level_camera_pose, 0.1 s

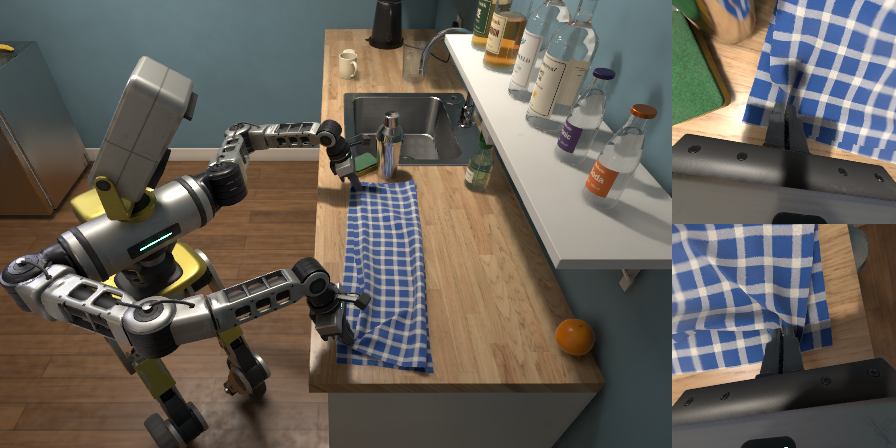R 28 846 552, 37 93 -3, -7 -1 -100, 2. L 69 844 1093, 42 91 1, 2 0 -100, 2. Camera 1775, 0 68 74, 100 0 0
R507712388537593497493499400002 L517711523542591501502500400002

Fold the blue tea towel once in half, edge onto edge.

R507708387534594497493499400001 L517708524542591501502500400000
